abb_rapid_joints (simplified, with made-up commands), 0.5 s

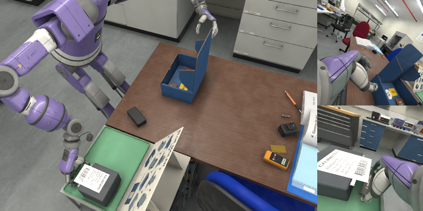R joints 55 98 -86 116 16 -60 169, 271 -561 766, 31 -6 -95, -12 -99 2, 53, tips 15 -1 124, 15 89 123, 6 45 65, -10 42 58. L joints -35 114 2 89 53 53 102, 460 324 892, 3 -91 -42, -100 -4 1, 52, tips 15 -14 124, 21 -81 126, 4 -80 125, -12 -81 122. Torso joints 410. Base. Camera 768 -765 1771, -29 52 -80, 90 44 -4
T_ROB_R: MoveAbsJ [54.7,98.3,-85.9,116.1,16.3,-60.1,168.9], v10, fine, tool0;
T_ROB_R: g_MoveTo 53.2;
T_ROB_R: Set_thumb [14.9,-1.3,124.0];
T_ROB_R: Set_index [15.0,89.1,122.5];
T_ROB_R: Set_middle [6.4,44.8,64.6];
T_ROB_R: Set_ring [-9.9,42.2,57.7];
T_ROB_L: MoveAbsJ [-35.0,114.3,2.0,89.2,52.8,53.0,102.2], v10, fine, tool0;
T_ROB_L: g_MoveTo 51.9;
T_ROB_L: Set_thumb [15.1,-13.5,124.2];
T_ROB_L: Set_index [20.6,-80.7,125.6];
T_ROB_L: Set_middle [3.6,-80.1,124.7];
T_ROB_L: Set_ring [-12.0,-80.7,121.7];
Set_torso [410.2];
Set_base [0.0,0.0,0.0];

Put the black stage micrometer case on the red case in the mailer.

T_ROB_R: MoveAbsJ [54.3,99.8,-86.4,118.2,15.3,-60.5,170.1], v30, fine, tool0;
T_ROB_R: g_MoveTo 38.7;
T_ROB_R: Set_thumb [15.0,9.2,124.9];
T_ROB_R: Set_index [15.5,80.7,122.5];
T_ROB_R: Set_middle [6.4,44.9,64.6];
T_ROB_L: g_MoveTo 51.7;
T_ROB_L: Set_thumb [15.3,-14.0,124.2];
T_ROB_L: Set_middle [3.7,-80.4,124.6];
T_ROB_L: Set_ring [-12.0,-80.9,121.7];
Set_base [0.1,0.2,0.0];
